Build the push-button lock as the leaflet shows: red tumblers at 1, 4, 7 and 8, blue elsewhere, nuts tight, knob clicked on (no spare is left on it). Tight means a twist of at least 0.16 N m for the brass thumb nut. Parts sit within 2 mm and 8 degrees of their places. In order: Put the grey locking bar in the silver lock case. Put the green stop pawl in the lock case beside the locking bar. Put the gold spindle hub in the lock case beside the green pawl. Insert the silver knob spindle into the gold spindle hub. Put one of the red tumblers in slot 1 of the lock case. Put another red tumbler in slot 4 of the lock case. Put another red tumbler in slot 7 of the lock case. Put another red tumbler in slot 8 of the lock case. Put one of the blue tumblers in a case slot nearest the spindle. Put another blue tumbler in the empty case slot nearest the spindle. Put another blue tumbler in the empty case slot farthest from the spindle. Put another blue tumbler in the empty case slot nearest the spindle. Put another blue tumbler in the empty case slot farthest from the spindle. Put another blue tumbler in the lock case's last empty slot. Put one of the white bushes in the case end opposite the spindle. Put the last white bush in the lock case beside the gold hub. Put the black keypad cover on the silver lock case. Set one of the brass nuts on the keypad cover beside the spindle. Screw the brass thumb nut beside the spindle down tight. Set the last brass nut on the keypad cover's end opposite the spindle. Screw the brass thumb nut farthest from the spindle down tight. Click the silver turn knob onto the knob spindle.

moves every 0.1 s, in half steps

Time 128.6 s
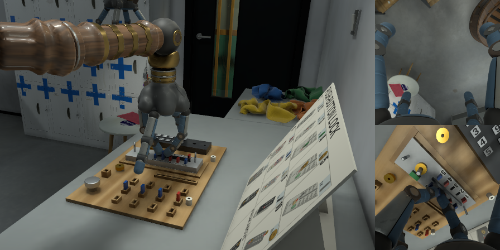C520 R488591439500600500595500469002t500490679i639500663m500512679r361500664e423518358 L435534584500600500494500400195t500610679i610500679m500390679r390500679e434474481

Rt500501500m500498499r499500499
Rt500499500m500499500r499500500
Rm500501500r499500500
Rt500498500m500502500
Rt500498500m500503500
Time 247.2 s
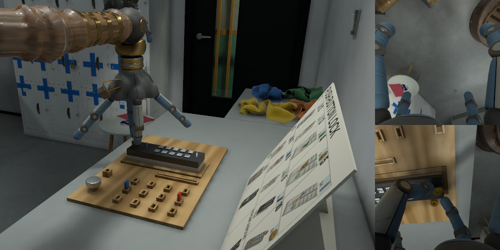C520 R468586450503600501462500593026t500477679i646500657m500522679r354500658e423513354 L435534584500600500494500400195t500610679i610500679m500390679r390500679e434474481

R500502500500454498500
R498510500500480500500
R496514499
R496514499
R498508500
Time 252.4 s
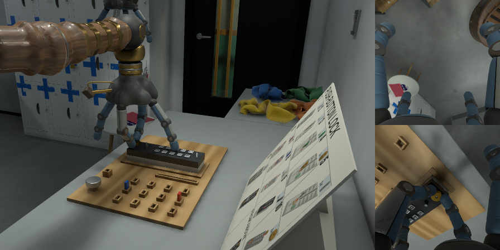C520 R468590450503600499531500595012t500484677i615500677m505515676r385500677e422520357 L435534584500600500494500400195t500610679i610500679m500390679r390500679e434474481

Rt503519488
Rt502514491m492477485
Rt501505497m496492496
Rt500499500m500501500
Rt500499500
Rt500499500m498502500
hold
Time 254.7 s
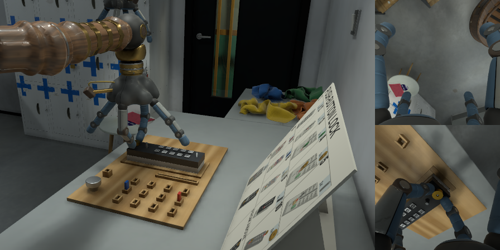C520 R469589450503600499531500595021t500479676i642500661m500520676r359500662e422520356 L435534584500600500494500400195t500610679i610500679m500390679r390500679e434474481

R498496500500478500500i492500506m500486493r508500506
R498498498500470500500t500505497i492500506m500492496r508500505e504488501
R498500498500464500500t500501500i492500505m501499501r508500505
R498502498500460500500t500498502i494500504m502504503
R498502498500462500500i498500501m502503502
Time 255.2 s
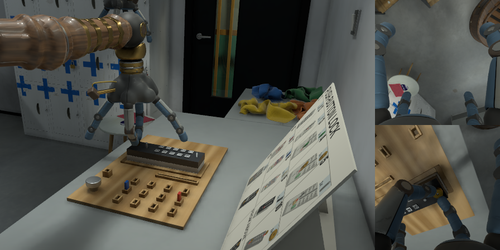C520 R469588450503600500502500600012t500483675i628500671m499515674r372500670e422517355 L435534584500600500494500400195t500610679i610500679m500390679r390500679e434474481

R498504500500464500500t500499501i499500500r501500501
R498504500500468500500i497500501m501501501r501500501
R496504499500482500500t500499500m502503502
Rt500499501i501500500m502504503r499500500
R496504497t500498501i505500498m502505503r496500498
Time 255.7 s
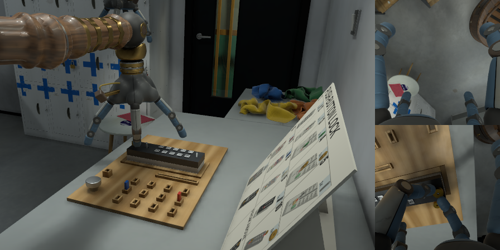C520 R469588450503600501480499598014t500481677i626500671m498514674r373500672e422516355 L435534584500600500494500400195t500610679i610500679m500390679r390500679e434474481

Rt500498501i507500496m502506504r494500496
Rt500498501i507500495m502507504r493500495
Rt500497501i513500490m503509505r485500489
Rt500496501i513500489m503513506r486500489
R496500499i510500492m504515506
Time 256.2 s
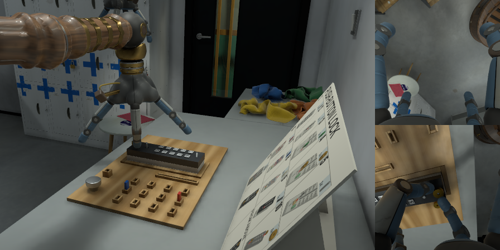C520 R469588450503600501480499598024t500477679i641500661m499520677r357500660e422516355 L435534584500600500494500400195t500610679i610500679m500390679r390500679e434474481

R498492500m503511504e505490505
R498484500m500501500r496500496
R498486500m499497499
R496492499
hold
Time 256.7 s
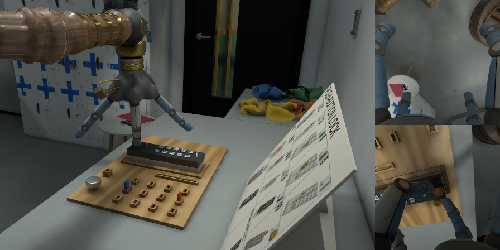C520 R469586450503600501480500598032t500475679i646500657m500527679r357500660e423514355 L435534584500600500494500400195t500610679i610500679m500390679r390500679e434474481

hold
R498504500
R498508502
R498510502
R498508500
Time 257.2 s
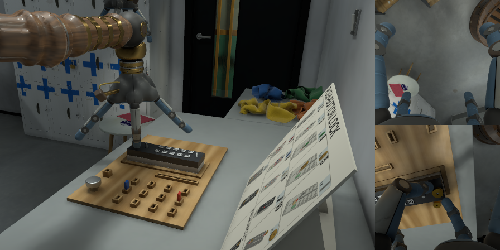C520 R469588450503600501481500598032t500475679i646500657m500526679r357500660e423515355 L435534584500600500494500400195t500610679i610500679m500390679r390500679e434474481

R498504498
R498502498
hold
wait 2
Rt500505500m500494500r497500497
hold
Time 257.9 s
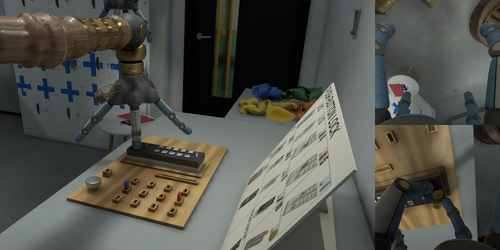C520 R469589450503600501481500598029t500476679i646500657m500525679r357500660e422516355 L435534584500600500494500400195t500610679i610500679m500390679r390500679e434474481

Rt500505500m500494500
R498500500t500505500m500494499
Rt500503500m500494500
Rt500504498m500493497
R498502500t500513492i495500504m500481488r499500499
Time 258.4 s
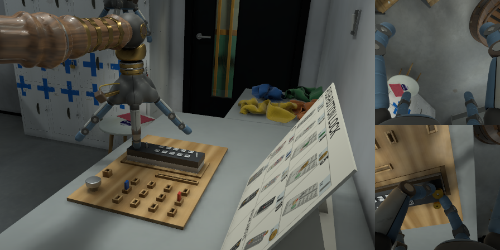C520 R469589450503600501481500598018t500481680i646500657m500519680r358500661e422516355 L435534584500600500494500400195t500610679i610500679m500390679r390500679e434474481

Rt500521486i493500506m500470479r503500503
Rt500523484i492500506m499467476r507500505
Rt500523486i492500506r508500506
Rt500522486i492500506r508500506
R498498500500508500500i492500505r508500505
